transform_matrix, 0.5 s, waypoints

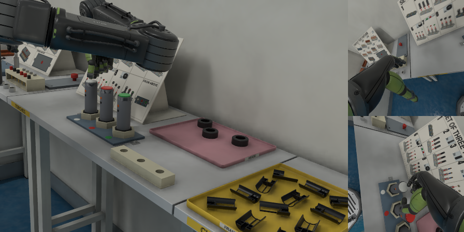R 439 -124 132, -17 -8 -98, 89 42 -19, 22, tips 16 22 107, 17 73 108, 6 44 74, -10 40 66, -21 39 60. L 391 216 181, 0 -1 -100, -100 0 0, 96, tips 15 12 123, 21 -106 124, 4 -106 125, -13 -107 122, -28 -104 102. Base. Camera -523 -881 422, 85 42 -31, 46 -88 7
right matrix: -0.429 0.887 -0.173 0.439 0.903 0.422 -0.077 -0.124 0.005 -0.189 -0.982 0.132; gripper: 0.022; thumb: 0.016 0.022 0.107; index: 0.017 0.073 0.108; middle: 0.006 0.044 0.074; ring: -0.010 0.040 0.066; little: -0.021 0.039 0.060
left matrix: 0.000 -1.000 0.002 0.391 -1.000 0.000 -0.007 0.216 0.007 -0.002 -1.000 0.181; gripper: 0.096; thumb: 0.015 0.012 0.123; index: 0.021 -0.106 0.124; middle: 0.004 -0.106 0.125; ring: -0.013 -0.107 0.122; little: -0.028 -0.104 0.102
base: 0.000 0.000 0.000

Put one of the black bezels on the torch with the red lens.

right matrix: -0.430 0.903 -0.005 0.453 0.903 0.430 -0.001 -0.110 0.001 -0.005 -1.000 0.143; thumb: 0.017 0.021 0.106; index: 0.016 0.072 0.107; ring: -0.010 0.040 0.065
left matrix: 0.000 -1.000 0.002 0.390 -1.000 0.000 -0.005 0.216 0.005 -0.002 -1.000 0.181
